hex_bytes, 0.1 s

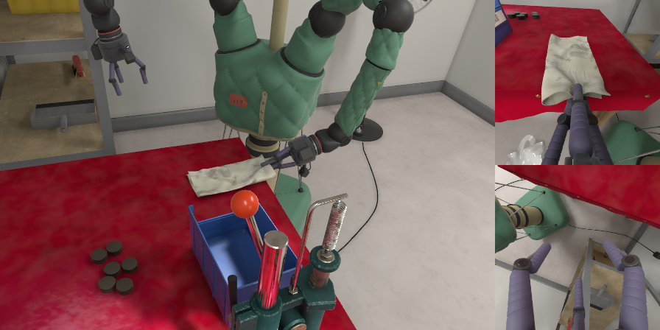R -318 551 1093, 20 98 2, -33 9 -94, 87. L 100 713 942, -89 34 -29, -43 -47 77, 6. Camera 1442, 4 60 80, 100 -7 0

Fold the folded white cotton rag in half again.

80080080080080080025681480C8008277D97FEF1B
